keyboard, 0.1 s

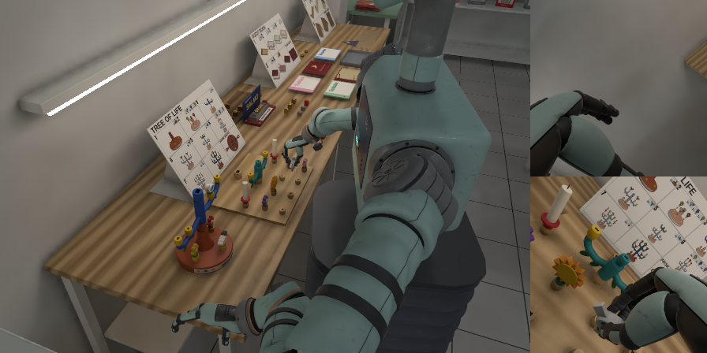R 97 811 1169, 0 100 0, -93 0 36, 9, tips 13 28 105, 17 49 106, 3 51 105. L -118 718 460, -42 91 5, 90 42 -10, 81, tips 13 10 103, 18 -89 104, 3 -90 105. Base. Camera 925, 0 60 80, 100 0 0

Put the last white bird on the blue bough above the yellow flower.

R> a15 r17 s5 x9
